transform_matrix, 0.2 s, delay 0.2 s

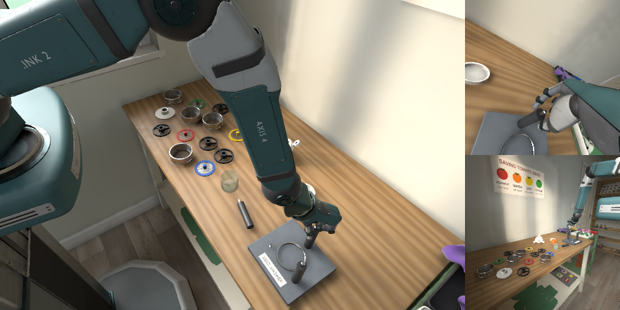R 588 -226 102, 0 0 -100, 91 -42 0, 2, tips 1 34 124, 30 59 125, 7 45 70. Camera 259 -436 718, 30 62 -72, 90 -43 0
matrix: 0.420 0.908 -0.001 0.588 0.908 -0.420 0.002 -0.226 0.002 -0.002 -1.000 0.102; gripper: 0.002; thumb: 0.001 0.034 0.124; index: 0.030 0.059 0.125; middle: 0.007 0.045 0.070

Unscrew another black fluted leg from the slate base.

gripper: 0.015; thumb: 0.017 0.027 0.124; index: 0.015 0.066 0.125; middle: 0.006 0.045 0.069
